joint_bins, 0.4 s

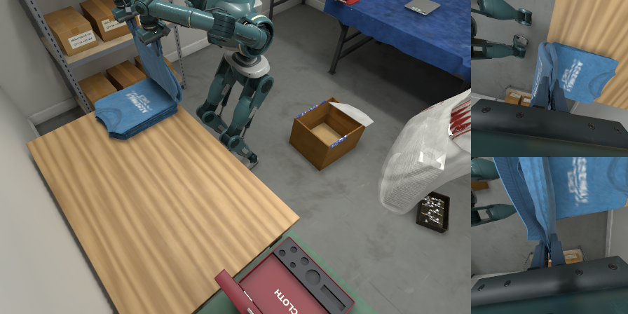R joints 128 33 -110 86 -53 96 -45, 459 -157 1135, -8 5 -100, 99 8 -8, 7. L joints 126 19 -105 82 -51 92 -26, 446 49 1135, -7 -6 -100, 99 8 -8, 6. Torso joints 368. Base. Camera 856 1138 1871, -36 -48 -80, -80 60 0

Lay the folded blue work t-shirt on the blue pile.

121 119 128 109 129 134 119 15 122 123 128 111 128 134 118 14 128 128 128 128
